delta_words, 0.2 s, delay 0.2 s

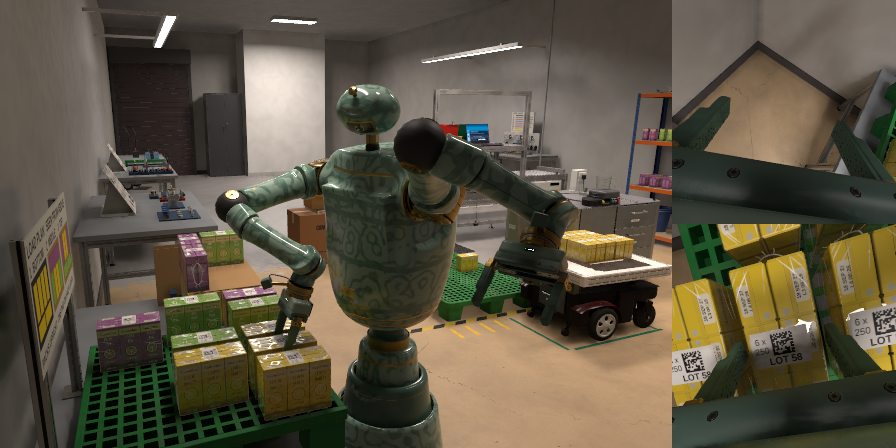R -136 568 1181, -31 94 -13, -37 1 93, 84. L 296 324 798, -51 66 -55, -73 0 68, 110. Base. Camera 838, 0 22 98, 100 0 0

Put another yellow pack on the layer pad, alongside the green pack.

R down 9 away 1 tipaway 0 L right 0 B500500500
